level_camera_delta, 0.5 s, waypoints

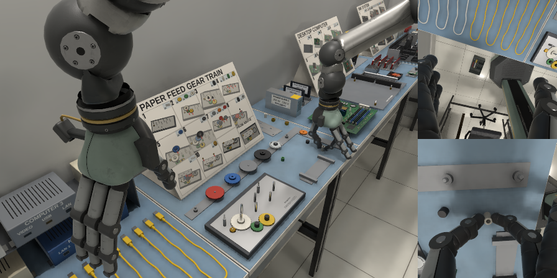R 361 605 851, 4 100 -3, 76 -5 -65, 7, tips 0 -12 145, 23 92 138, 0 12 147, -23 91 139. L -114 305 287, 0 100 0, 49 0 87, 126, tips 0 76 145, 23 -74 147, 0 -74 147, -23 -74 147. Base. Camera 1426, -3 55 84, 100 5 0

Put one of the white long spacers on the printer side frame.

R500495500500500500493t500504499i500501498m500493498r500503497 L500500500 B500500500
